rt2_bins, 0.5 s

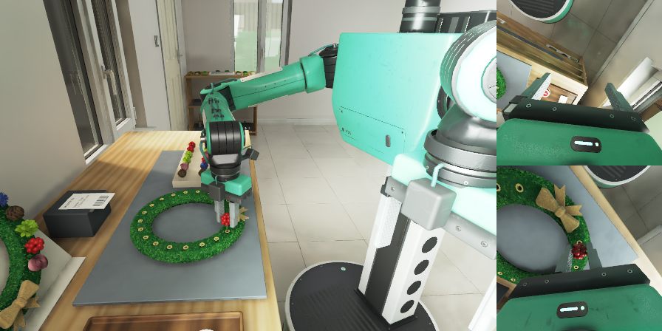R 525 3 75, 0 0 -100, -62 79 0, 28. L 417 402 252, 0 0 -100, 0 100 0, 110. Base. Camera 677 544 485, -32 -84 -43, -94 35 1

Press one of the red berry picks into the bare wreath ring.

0 128 128 119 128 128 128 255 128 128 128 128 128 128 0 128 128 128
